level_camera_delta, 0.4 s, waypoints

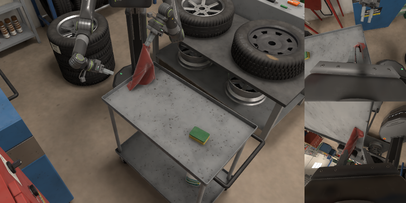R -284 1054 1146, 71 66 25, -65 47 60, 45. L -54 922 1238, -51 73 -46, -51 17 84, 2. Camera 2001, -2 76 66, 100 3 0

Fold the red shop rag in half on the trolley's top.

R492497501525520491500 L496451482499499510502
